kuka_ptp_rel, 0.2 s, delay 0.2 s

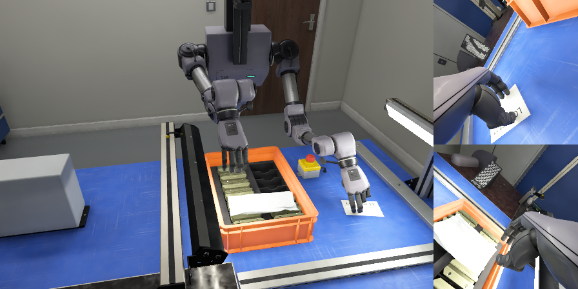R joints 61 -20 70 -13 -94 -2, 697 -90 1088, 1 -2 -100, 98 18 1, 30, tips 15 25 124, 22 69 125, 5 69 125, -13 69 121, -33 70 110. L joints 35 3 75 -6 -68 -15, 677 333 868, 9 29 -95, -99 15 -5, 37, tips 14 -21 124, 23 -73 125, 5 -73 125, -11 -40 66, -27 -37 60. Torso joints 411. Base. Camera 1476 -208 1645, -85 6 -53, 8 100 -2

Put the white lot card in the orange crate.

R: PTP_REL {A1 0.19, A2 -0.02, A3 -0.33, A4 0.04, A5 0.19, A6 0.12}
R: GRIP(29.7)
L: PTP_REL {A1 0.90, A2 0.29, A3 0.77, A4 0.58, A5 -1.71, A6 -0.24}
L: GRIP(40.2)
L: SET_thumb({thumb_x 1.0, thumb_y 2.3, thumb_z 0.7})
L: SET_index({index_x 0.1, index_y -2.6, index_z 0.2})
